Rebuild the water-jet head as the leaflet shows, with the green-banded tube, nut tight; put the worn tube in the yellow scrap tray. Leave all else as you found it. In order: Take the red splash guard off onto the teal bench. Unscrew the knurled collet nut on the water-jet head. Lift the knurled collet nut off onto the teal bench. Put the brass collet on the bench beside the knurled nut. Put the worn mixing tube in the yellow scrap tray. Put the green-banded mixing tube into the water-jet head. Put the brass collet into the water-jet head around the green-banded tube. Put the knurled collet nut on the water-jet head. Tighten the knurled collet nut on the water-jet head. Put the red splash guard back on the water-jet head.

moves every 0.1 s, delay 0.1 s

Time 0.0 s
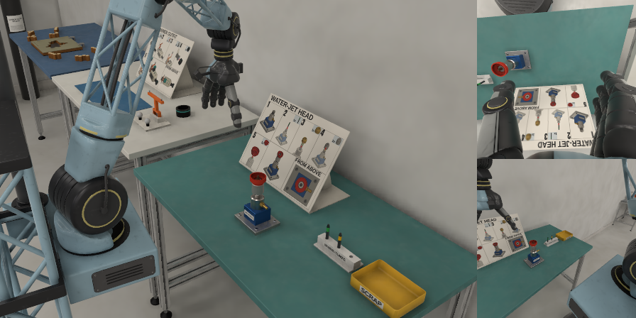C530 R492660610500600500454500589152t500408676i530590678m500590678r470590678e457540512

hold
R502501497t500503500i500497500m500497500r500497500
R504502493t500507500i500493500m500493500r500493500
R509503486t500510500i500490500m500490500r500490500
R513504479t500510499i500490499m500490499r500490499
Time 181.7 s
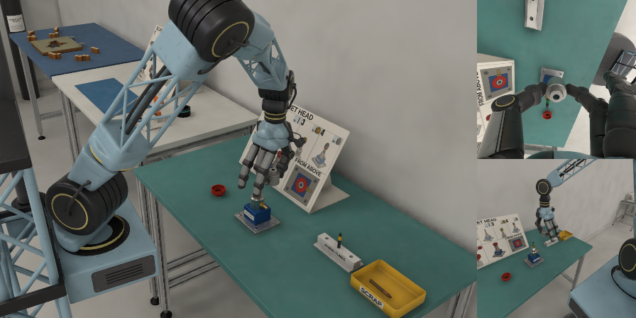C530 R528684549501600499430500429030t500472675i530595677m500525677r470594677e493553458

R487500524500476501500
R487502524500476500500e523519505
R488504523501477500500e530526501
R490505519501484500500e525523503
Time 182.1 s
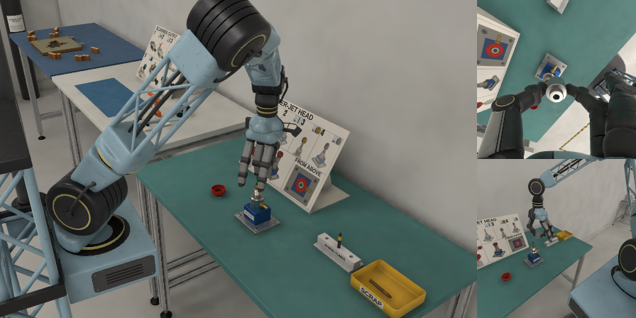C530 R522685560500600500463500407030t500472675i530595677m500525677r470594677e504562460

R492505515500493500500
R492503512500498500500
R495502508
R499501503
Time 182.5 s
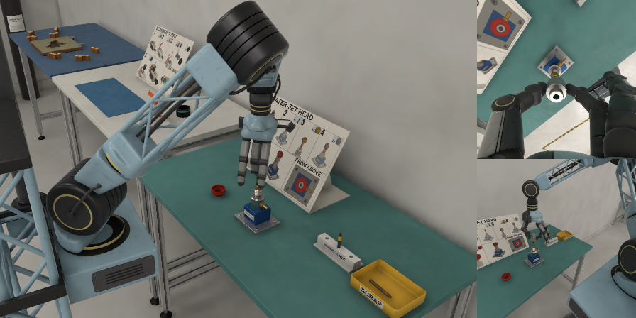C530 R518687566500600500473500404030t500472675i530595677m500525677r470594677e508565464

hold
hold
hold
R500501500
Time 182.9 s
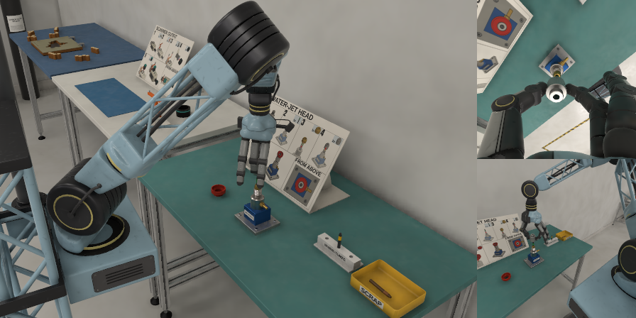C530 R518687567500600500473500404030t500472675i530595677m500525677r470594677e508565464

R500503499
R500505499
R500507498
R500510499
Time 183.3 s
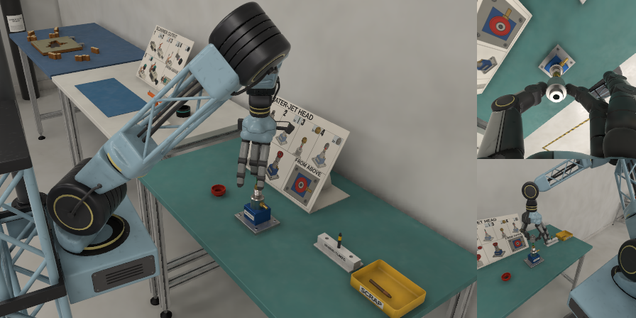C530 R518689566500600500473500404030t500472675i530595677m500525677r470594677e509566464

R500512499
R500512499
R500511500
R500511500
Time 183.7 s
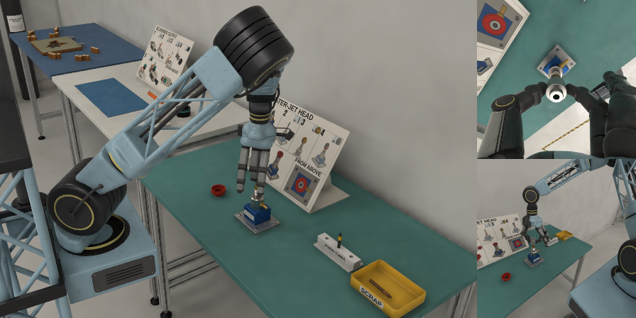C530 R518694566500600500473500404030t500472675i530595677m500525677r470594677e511568466

R501512500
R500510500
R500507500
R500504500
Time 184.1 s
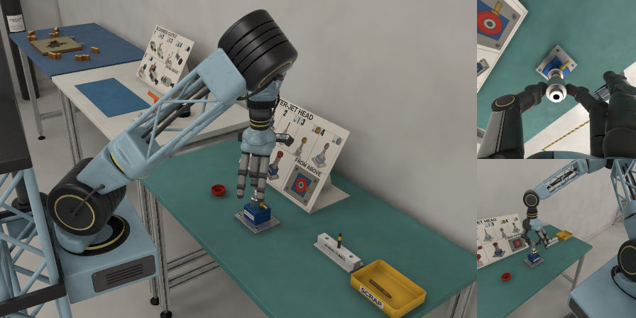C530 R518699566500600500473500404030t500472675i530595677m500525677r470594677e512570467

R501503500
hold
hold
hold
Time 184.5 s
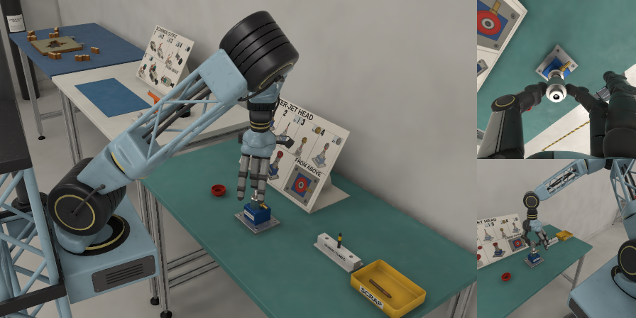C530 R519700566500600500473500404030t500472675i530595677m500525677r470594677e513570467

R499500500
R499501500
R499502500
R500503500
R500503500
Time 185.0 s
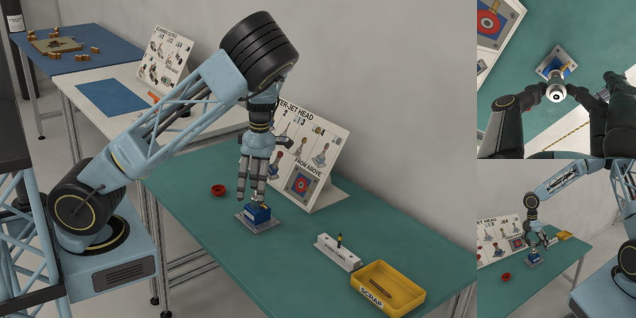C530 R519701566500600500473500404030t500472675i530595677m500525677r470594677e513570468

R499504500
R499504500
R500505500
R500504500
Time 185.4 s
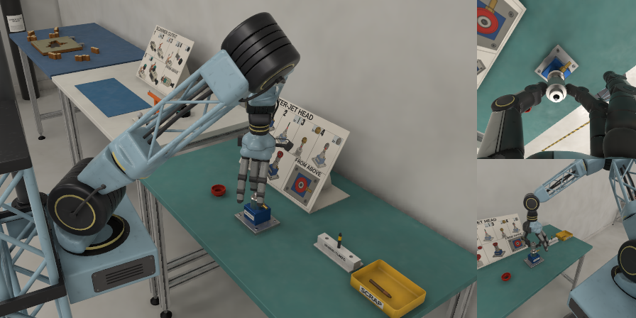C530 R518703566500600500473500404030t500472675i530595677m500525677r470594677e514571469

R499503500
R499502500
hold
hold
R500501500500506500500
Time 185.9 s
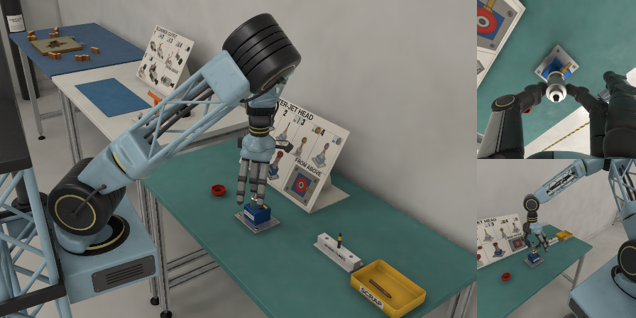C530 R518704566500600500473500404030t500472675i530595677m500525677r470594677e514572469

R500501500500514500500
R500501500500524500500e492491507
R500501500500531500500
R500501500500537500500
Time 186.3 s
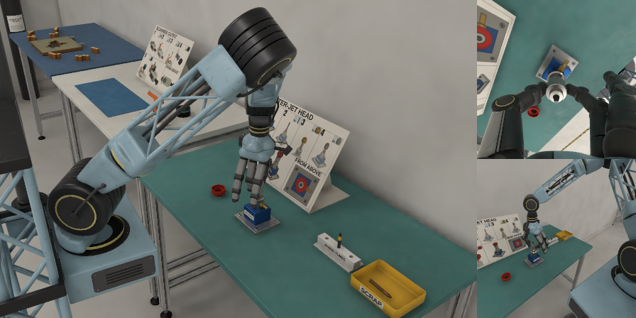C530 R518704566500600500445500417030t500472675i530595677m500525677r470594677e511568472

R500501500500539500500
R500501500500540500500
R500501500500540499500e485487514
R500501500500540499500
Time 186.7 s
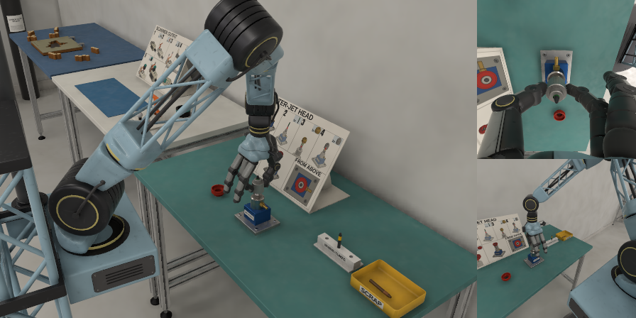C530 R518704566500600500412500453030t500472675i530595677m500525677r470594677e506563476

R500501500500540500500
R500501500500540500500
R500501500500540500500
R500501500500540500500
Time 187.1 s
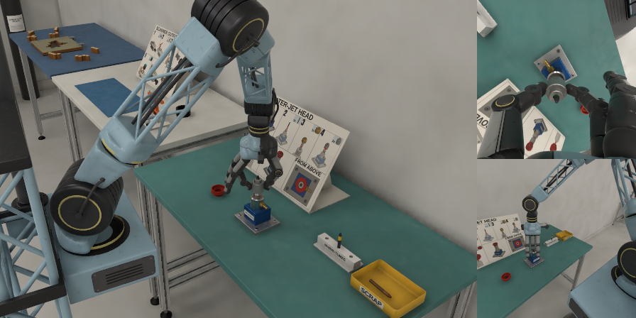C530 R518704567500600500401500517030t500472675i530595677m500525677r470594677e498556484

R500501500500540500500
R500501500500540500500
R500501500500539500500
R500501500499539500500
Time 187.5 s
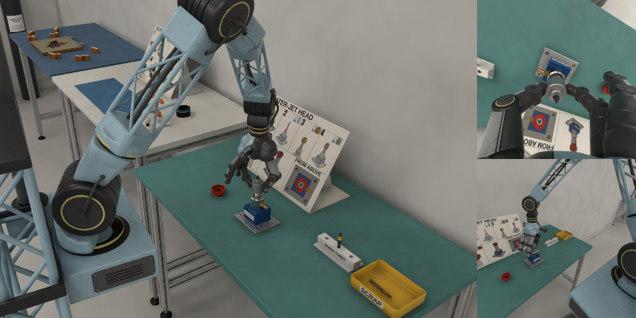C530 R519704567500600500427499568030t500472675i530595677m500525677r470594677e491552490

R500501500499539500500
R500501500500540500500
R499501500500540500500
R499501500500540500500
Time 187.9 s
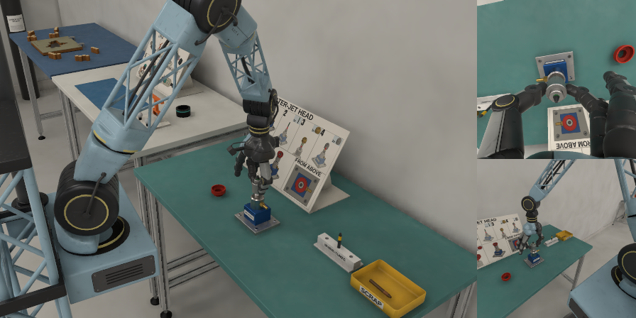C530 R519704567499600500469499595030t500472675i530595677m500525677r470594677e486550494

R500501500499539500500
R499501500499539500500
R499501500500539500500e490497511
R500501500500540500500
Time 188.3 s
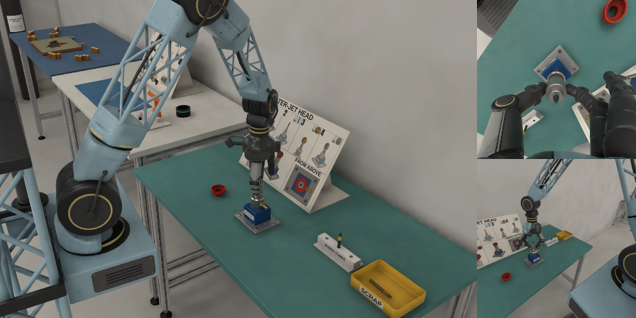C530 R519704567499600500533500594030t500472675i530595677m500525677r470594677e480547501

R500501500500540500500
R500501500499539500500
R500501500499539500500
R500501500500539500500
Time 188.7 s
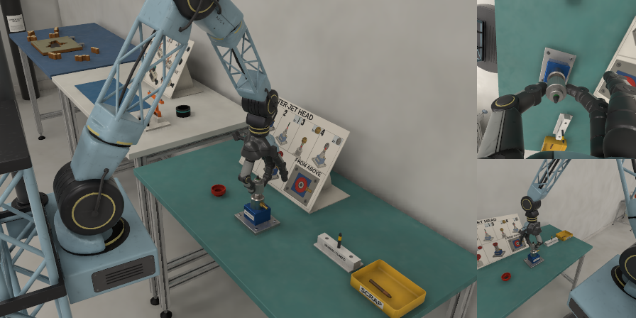C530 R519704566500600500579500561030t500472675i530595677m500525677r470594677e475546506

R500501500500540500500
R500502500500540500500
R500502500499539500500
R499501500500539500500
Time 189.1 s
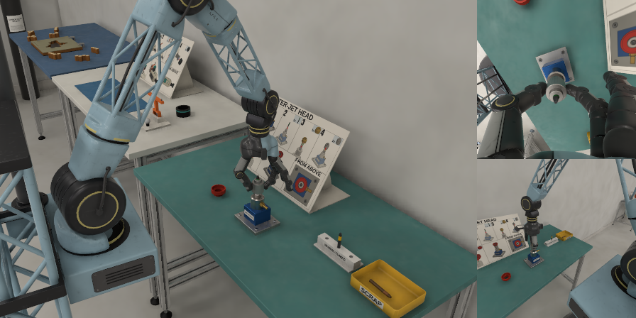C530 R519704566500600501599500514030t500472675i530595677m500525677r470594677e471545509

R499502500500540500500
R499502500500540500500
R500502501499539500500e493501510
R500502501500539500500
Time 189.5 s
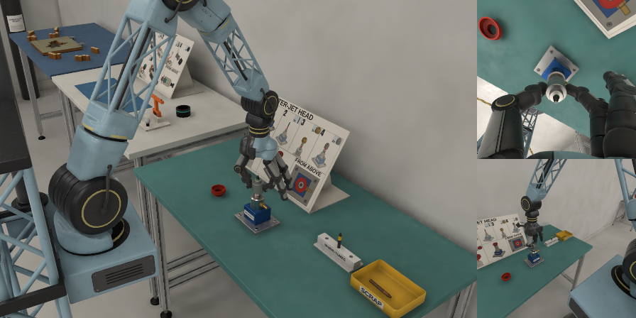C530 R519704566500600500587500451030t500472675i530595677m500525677r470594677e466545515

R499502501500539500500
R499502501500539500500
R500502501500539501500
R500502501500540500500
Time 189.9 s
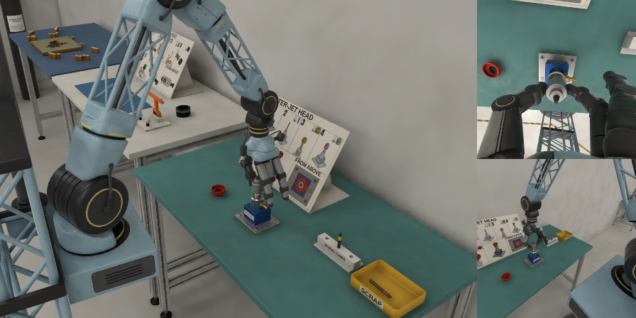C530 R519704566500600500553500415030t500472675i530595677m500525677r470594677e463545518

R500502501500539500500
R499502501500536500500
R500501502500532500500
R500501501500524500500
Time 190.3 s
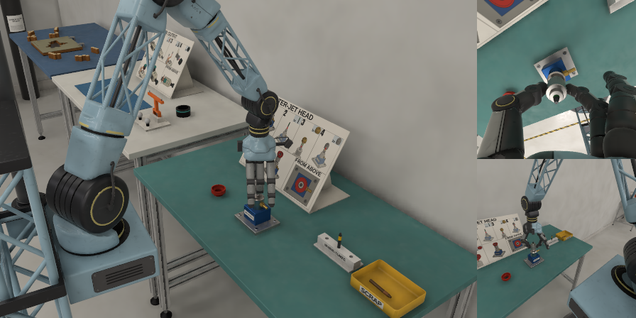C530 R518704566500600500496500400030t500472675i530595677m500525677r470594677e458546524

R500501501500515500500
R500501501500507500500
hold
hold
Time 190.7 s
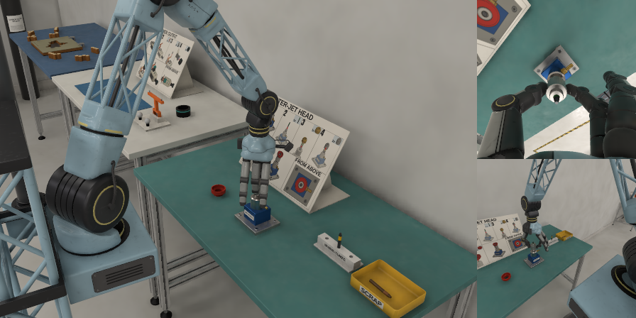C530 R518704566500600500481500402030t500472675i530595677m500525677r470594677e457546525

Rt500520493m500469488
Rt500507498m500489497
Rt500499500m500499500
Rm500500499
Rt500499500m500499500
Rt500499500m500499500
R500501500t500497500m500501500
Rt500492500i500510495m500506500r500510495
Rt500490501i500517491m500510500r500517491
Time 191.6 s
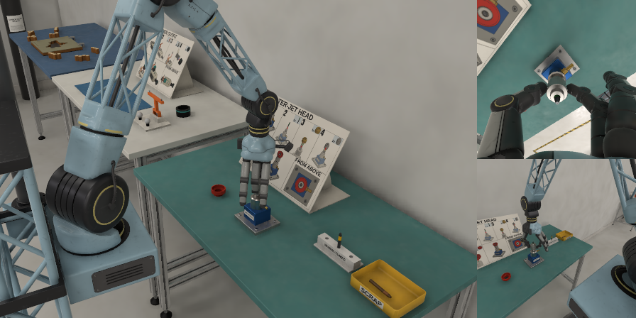C530 R518704567500600500481500402037t500469675i530595676m500529678r470595676e457546525

Rt500493501i500520487r500522486
Ri500518487m500504500
Ri500513490r500513490
Rt500499500
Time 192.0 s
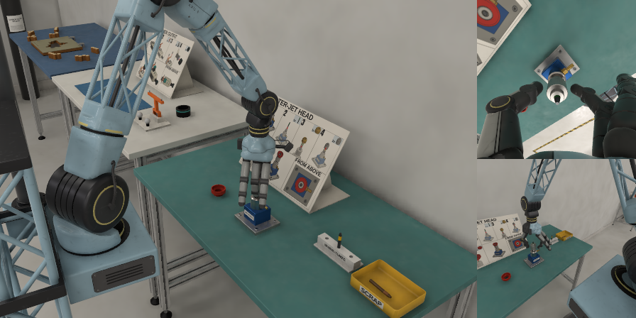C530 R518704567500600500482500402053t500461676i530618662m500538678r470617663e457546525

Ri500504497r500505496
Ri500502498r500502498
hold
Rr500501499
hold
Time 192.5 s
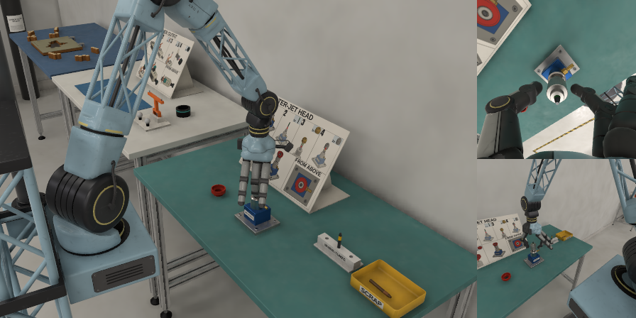C530 R518704567500600500482500402054t500461676i530624657m500538678r470624658e457546525

hold
R500500499500492500500
R500500499500482500500
R500500500500469500500
R500500500500458500500
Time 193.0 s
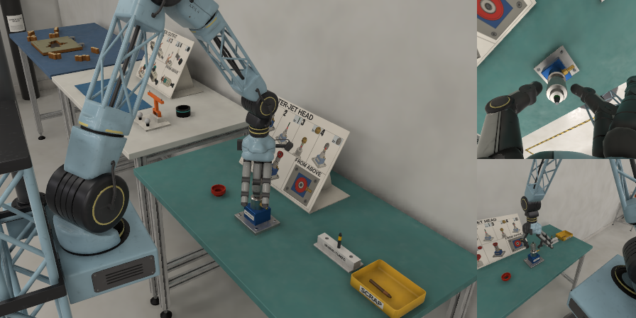C530 R519704566500600500499500400054t500461676i530624657m500538678r470625657e459546523

R500500500500452500500
R500500499500451501500
R500500499500450501500
R500500500500449500500
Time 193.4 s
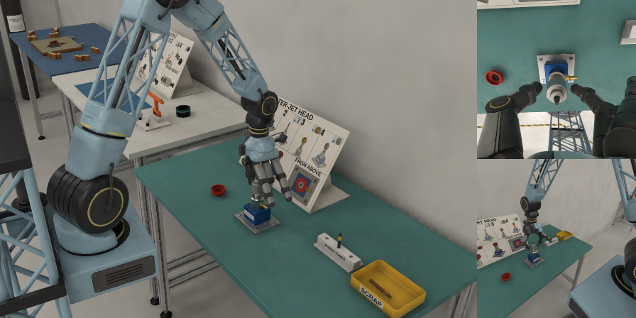C530 R518704566500600500563500422054t500461676i530624657m500538678r470625657e464546518

R499499500501448500500e515499483
R499499500501448501500
R501500499500448501500
R500501500500448500500
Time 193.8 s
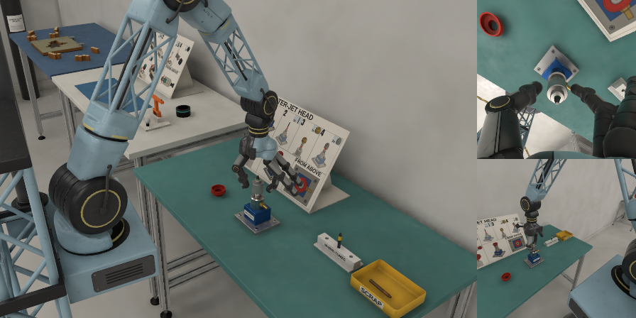C530 R518704566500600500598500478054t500461676i530624657m500538678r470625657e468545513

R500500500500449500500
R500500499500449500500
R501500500500448500500
R500500501500448501500e518504482
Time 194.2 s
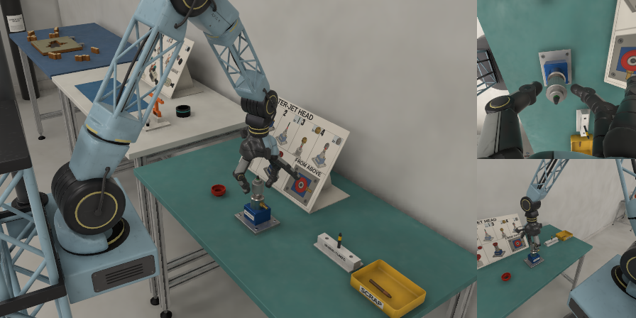C530 R519704566500600500586500551054t500461676i530624657m500538678r470625657e474546508

R500499500500448501500
R501500499500448500500
R500500499500449500500
R500500500500449501500
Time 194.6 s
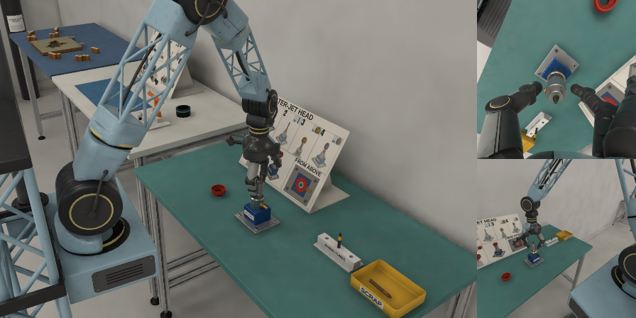C530 R519704567500600500526500597054t500461676i530624657m500538678r470625657e481548501

R500500500500448501500
R500501499500448500500
R500501500501448500500
R500500500500448500500e521511479
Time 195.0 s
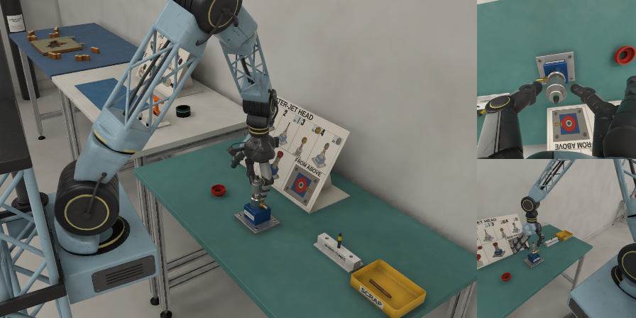C530 R519704567500600499452500588054t500461676i530624657m500538678r470625657e487550494

R500500500500448500500
R500500500500449500500
R500500500500450501500
R500500500500450501500
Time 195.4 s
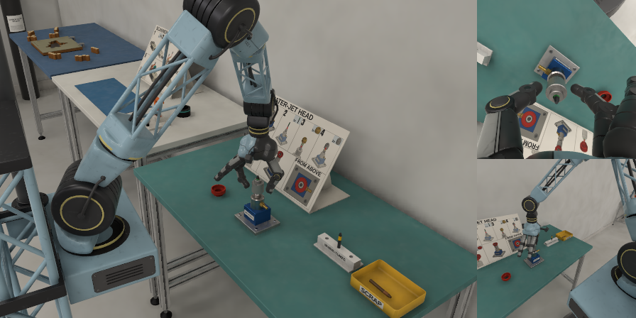C530 R518704567500600500402500522054t500461676i530624657m500538678r470625657e498557484

R501500500500450500500
R500500500500451500500
R499500500500451500500
R500501500500451500500
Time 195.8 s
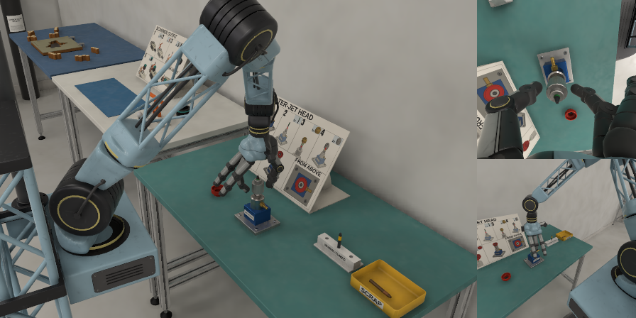C530 R518704567500600499413500451054t500461676i530624657m500538678r470625657e506564476

R500500500500453500500e521521482
R500500500500456500500
R500500500501465500500
R500501500500476500500
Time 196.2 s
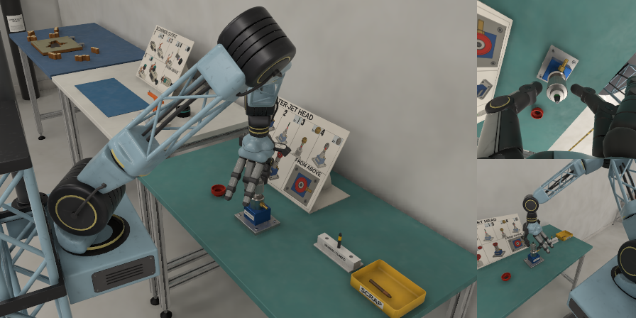C530 R519704567500600500462500408054t500461676i530624657m500538678r470625657e514572470

R500500500500486500500
hold
hold
hold
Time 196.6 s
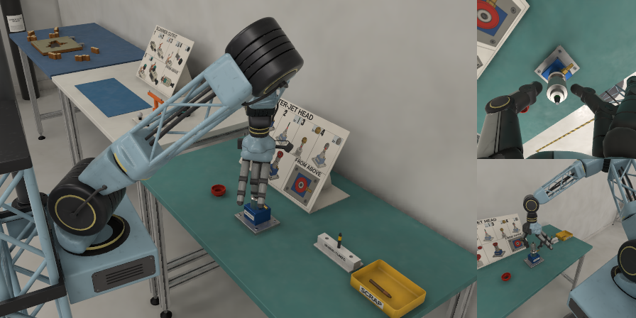C530 R519704567500600500479500402054t500461676i530624657m500538678r470625657e515573469

Rt500501500
Rt500504500m500496500
Rt500505500m500495500
Rt500505500m500495500
Rt500505500m500495500
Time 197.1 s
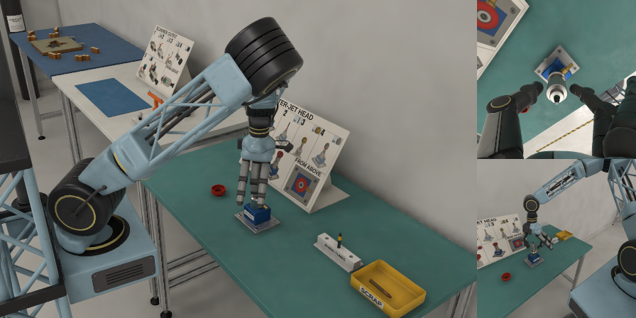C530 R518704567500600500478500402047t500464676i530624657m500534678r470625657e515573469

Rt500505500m500495500
Rt500505500m500495500
Rt500505500m500495500
Rt500505500m500495500
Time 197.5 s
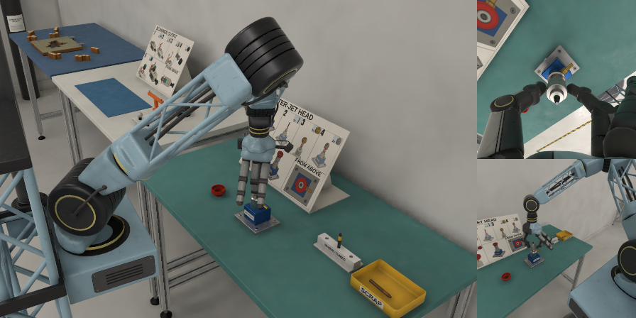C530 R518704567500600500478500402035t500470676i530624657m500528678r470625657e515573469

Rt500501500m500499500
Rt500511496i500497503m500483494r500497503
Rt500521492i500493506m500468487r500493506
Rt500527488i500493506m500459480r500493506
Rt500526489i500492506m500460481r500492506
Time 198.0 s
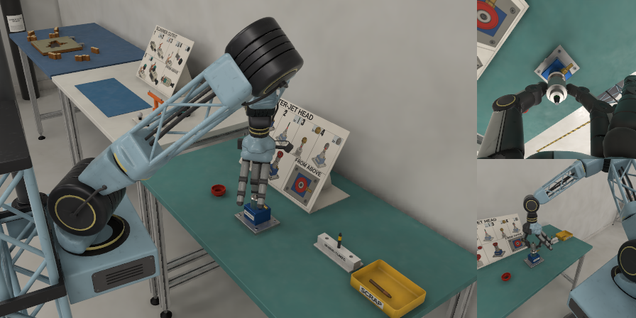C530 R518704567500600500478500402030t500473675i530620661m500526678r470620661e515573469

Rt500527489i500492506m500460481r500492506
Ri500492506r500492506
Ri500492505r500492505
Ri500492505r500492505
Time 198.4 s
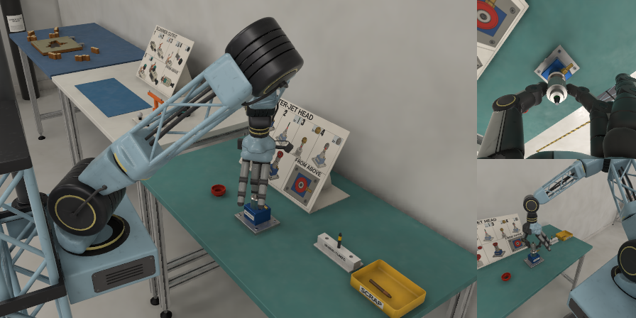C530 R519704567500600500478500402030t500473675i530609669m500526677r470609669e515573469

Ri500492505r500493504
Ri500492504r500493504
hold
Ri500496502r500495502
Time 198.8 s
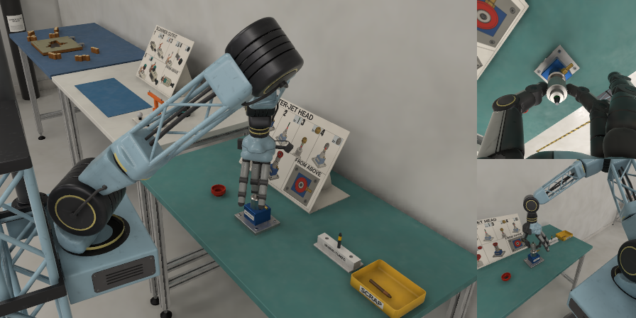C530 R519704567500600500478500402030t500473675i530599674m500526677r470600674e515573469

Ri500495502
Rr500497501
Rr500496501
R500498500500501500500
R500498500500507500500
R500499500500515500500
